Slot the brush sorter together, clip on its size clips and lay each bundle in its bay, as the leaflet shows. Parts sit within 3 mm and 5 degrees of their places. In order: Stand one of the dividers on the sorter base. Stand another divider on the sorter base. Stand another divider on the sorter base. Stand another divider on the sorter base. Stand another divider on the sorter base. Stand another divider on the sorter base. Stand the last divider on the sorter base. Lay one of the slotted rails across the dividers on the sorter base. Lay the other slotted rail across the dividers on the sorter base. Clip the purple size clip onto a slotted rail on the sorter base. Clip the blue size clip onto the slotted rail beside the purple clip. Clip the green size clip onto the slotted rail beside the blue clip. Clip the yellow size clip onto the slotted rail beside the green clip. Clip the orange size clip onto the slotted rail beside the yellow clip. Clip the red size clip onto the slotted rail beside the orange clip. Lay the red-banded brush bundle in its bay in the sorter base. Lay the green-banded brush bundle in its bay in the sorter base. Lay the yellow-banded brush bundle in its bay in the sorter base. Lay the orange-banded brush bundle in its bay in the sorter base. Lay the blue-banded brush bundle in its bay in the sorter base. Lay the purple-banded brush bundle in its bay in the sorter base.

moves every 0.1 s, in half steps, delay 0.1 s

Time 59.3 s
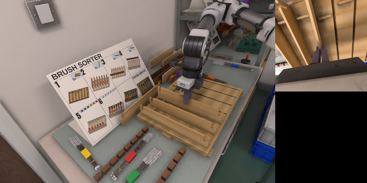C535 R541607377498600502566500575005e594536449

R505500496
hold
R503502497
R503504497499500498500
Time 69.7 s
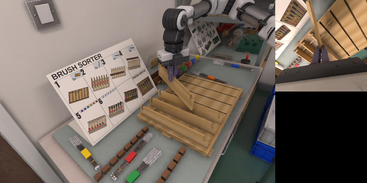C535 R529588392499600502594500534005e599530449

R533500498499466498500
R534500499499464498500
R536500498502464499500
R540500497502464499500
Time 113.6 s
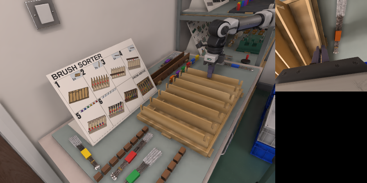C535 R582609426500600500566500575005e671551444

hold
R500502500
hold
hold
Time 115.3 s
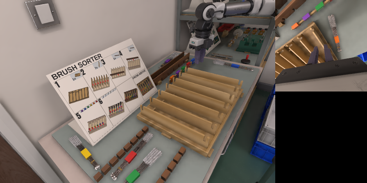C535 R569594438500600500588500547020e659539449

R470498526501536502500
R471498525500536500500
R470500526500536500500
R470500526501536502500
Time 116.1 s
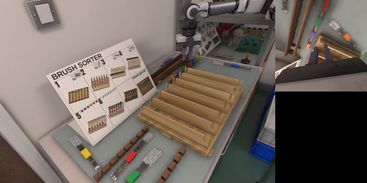C535 R557593449500600500600500494020e647536452

R471500528500536500496
R468500528501536502495
R467500529501536502500
R467500532500536500505
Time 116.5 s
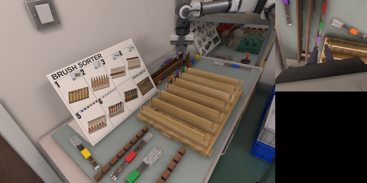C535 R550593455500600500595500468023e641535453

R464500534500536500500
R461500537501536502500
R452502542501532502500
R446508547500526500500
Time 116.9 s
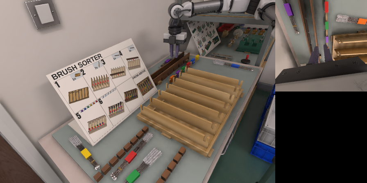C535 R541593463500600500581500441018e630534454

R452526542500514500500
R465546533
R480552520501500502500
R492548507
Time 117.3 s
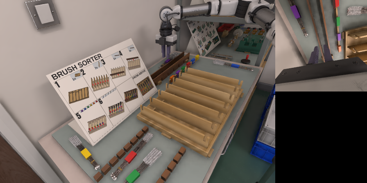C535 R533599471500600500575500434018e622538455

R498536501
R502526499
R500514500
hold
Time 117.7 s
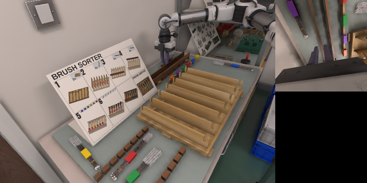C535 R532607472500600500575500434018e621542455

hold
hold
R500510500
R500522500
R500532500
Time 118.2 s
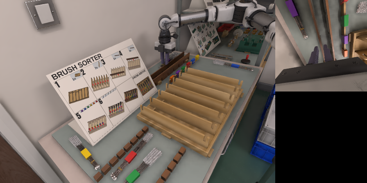C535 R532608472499600500575500434018e621543455

R500534500
R500530500
R500522500502500499500
R500512500
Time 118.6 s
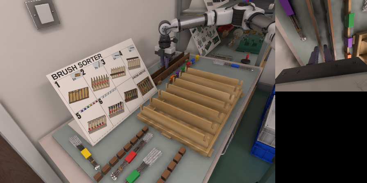C535 R532615472500600500575500434018e621546456

hold
hold
R499500498500500500482
hold
R500500500
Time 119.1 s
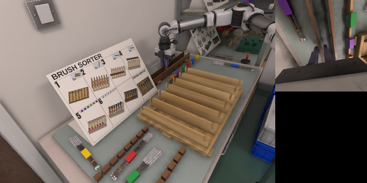C535 R532616472500600501575500434018e620546456

hold
hold
hold
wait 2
R500486500
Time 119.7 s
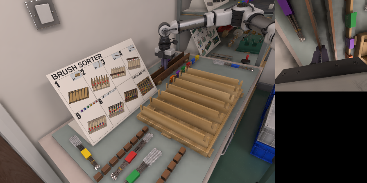C535 R532616472500600501575500434005e620546456

R500472500
R500456500
R500444500
R500430500
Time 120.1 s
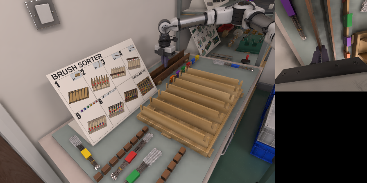C535 R532611472500600500575500434005e620544456

R503424497
R509430492
R518444484
R526464478
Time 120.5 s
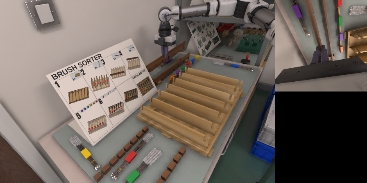C535 R533596471500600501575500434005e621536454

R527482479
R518494487
R506498495
hold
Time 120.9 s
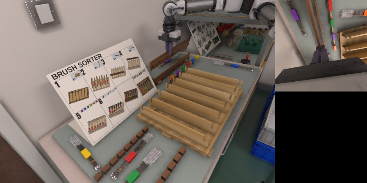C535 R537591467500600501575500434005e627533453

hold
B495500500
B484500500
B469500500
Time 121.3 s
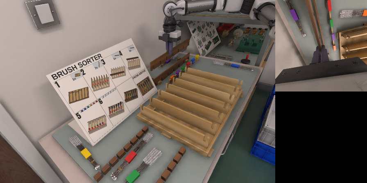C535 R538592466500600500575500434005e627533453

B455500500
R503496497 B446500500
B445500500
B449500500
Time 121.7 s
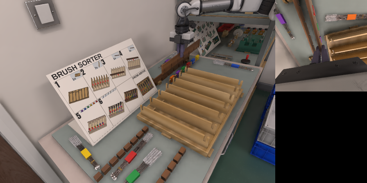C535 R553591453500600501575500434005e640533442

B459500500
B474500500
B490500500
hold
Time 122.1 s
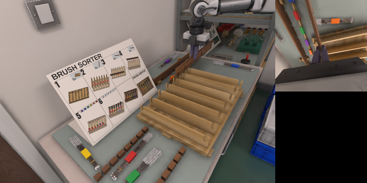C535 R565591443500600501575501434005e654533430

hold
hold
hold
hold
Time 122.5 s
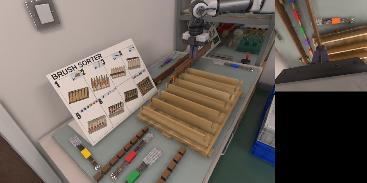C535 R564591443500600500575500434005e654533430

R500500497
R501500483
R502498469
R503498455
R505498442
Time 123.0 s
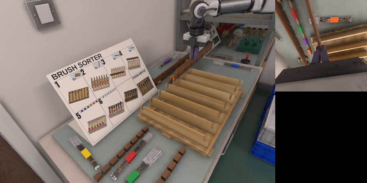C535 R565591440500600501575500434005e654532430

R506496431
R505496421
R507498411
R506498404
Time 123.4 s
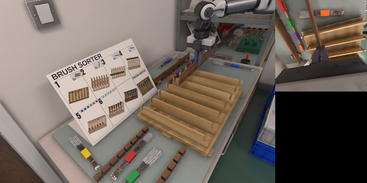C535 R566591426500600501575501434005e656530429

R507496398
R508498397
R510500396
R507498396e467514505
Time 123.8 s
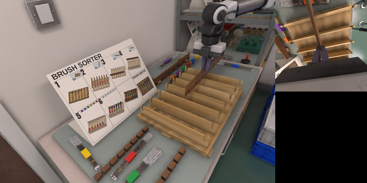C535 R567590404500600501575501434005e654527428

R505496397
R504498398499500498500e452502497
R508498406
R507498414
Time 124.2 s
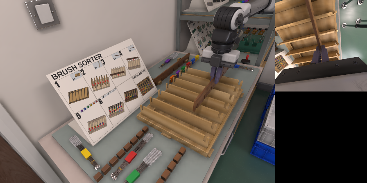C535 R569590382500600501575500434005e646527428

R506500425e455498494
R504506438e452526502
R503516458
R503526473
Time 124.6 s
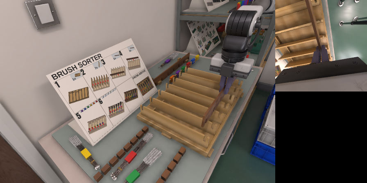C535 R570591365501600501575500434005e634529427

R502526487
R500520494
hold
hold
